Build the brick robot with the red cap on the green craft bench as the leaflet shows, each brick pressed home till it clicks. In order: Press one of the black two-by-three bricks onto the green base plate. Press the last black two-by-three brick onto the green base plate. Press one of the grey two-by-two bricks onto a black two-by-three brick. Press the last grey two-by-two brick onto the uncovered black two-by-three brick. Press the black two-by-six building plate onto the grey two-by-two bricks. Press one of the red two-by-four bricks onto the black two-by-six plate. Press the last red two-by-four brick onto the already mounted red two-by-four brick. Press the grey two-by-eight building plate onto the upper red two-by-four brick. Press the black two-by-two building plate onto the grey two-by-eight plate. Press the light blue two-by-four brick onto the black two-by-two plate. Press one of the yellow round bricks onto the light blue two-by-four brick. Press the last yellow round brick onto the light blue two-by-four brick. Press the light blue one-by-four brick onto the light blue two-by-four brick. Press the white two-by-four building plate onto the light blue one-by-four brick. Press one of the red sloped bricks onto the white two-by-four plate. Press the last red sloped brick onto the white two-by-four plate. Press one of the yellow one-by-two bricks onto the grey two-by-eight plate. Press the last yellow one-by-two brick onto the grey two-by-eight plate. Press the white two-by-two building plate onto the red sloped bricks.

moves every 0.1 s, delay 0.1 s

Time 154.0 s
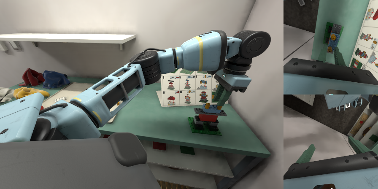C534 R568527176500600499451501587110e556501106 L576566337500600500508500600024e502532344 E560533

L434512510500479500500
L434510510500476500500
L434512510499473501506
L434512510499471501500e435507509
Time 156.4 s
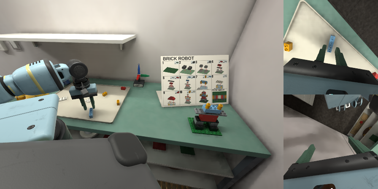C534 R568527176500600499451501587110e556501106 L432595361500600500405500468030e379545305 E560533

hold
hold
hold
hold
L500507498
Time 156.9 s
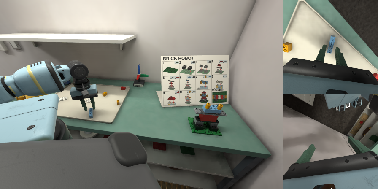C534 R568527176500600499451501587110e556501106 L432596361500600500405500468030e379545305 E560533

L500513497
L500513498
L500511500
L500507500
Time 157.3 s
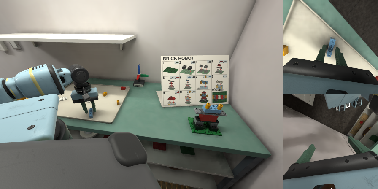C534 R568527176500600499451501587110e556501106 L432600360500600500405500468030e379545305 E560533

L500504500500500500470
hold
hold
hold
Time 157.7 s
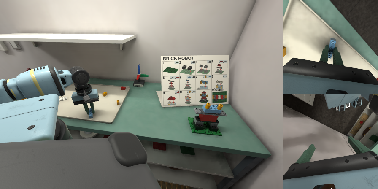C534 R568527176500600499451501587110e556501106 L432602360500600500405500469015e379545305 E560533

L500498500
L500488500e499502499
L503476500e499500500
L519469498500502500500e505496513
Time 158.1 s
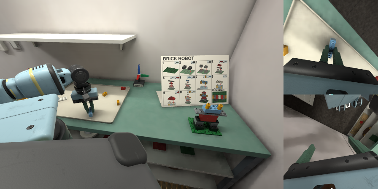C534 R568527176500600499451501587110e556501106 L432598360500600500405500468015e379546305 E560533

L537469495500506500500e512495527
L553476494500513500500e519497539
L562484493499519500500e527499548
L565488492499524500500
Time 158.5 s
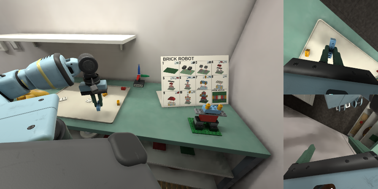C534 R568527176500600499451501587110e556501106 L450587358500600500402500482015e384544315 E560533

L565488492500528500500
L566488492500531500500
L566488492499532499500
L565488492499533499500
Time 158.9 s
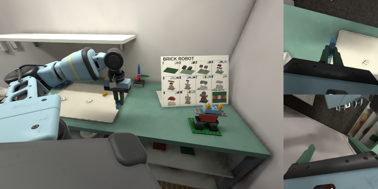C534 R568527176500600499451501587110e556501106 L478581355499600500403499524015e402544337 E560533

L564487492500534499500
L565487492500535500500
L565487492500535500500
L565488492500535499500e570497516
